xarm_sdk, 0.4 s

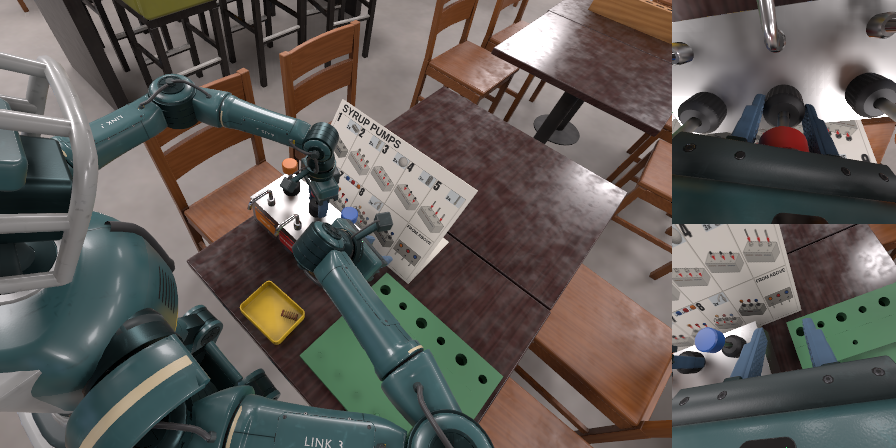R 468 -217 244, 69 -13 -71, -18 -98 0, 44. L 518 -1 142, 0 0 -100, 35 94 0, 45. Base. Camera 122 -376 850, 45 35 -82, 69 -72 7
right.set_servo_cartesian([468.5, -217.1, 244.3, 179.9, -44.9, -10.2])
right.set_gripper_position(341)
left.set_servo_cartesian([518.4, -1.5, 142.5, 179.8, 0.1, 159.5])
left.set_gripper_position(346)
base.move(0.0, 0.0, 0.0)

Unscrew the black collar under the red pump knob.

right.set_servo_cartesian([468.7, -217.2, 244.1, 179.9, -44.8, -10.2])
left.set_servo_cartesian([519.3, -1.9, 142.6, 179.8, 0.1, 211.1])
left.set_gripper_position(259)
base.move(0.1, 0.0, 0.0)
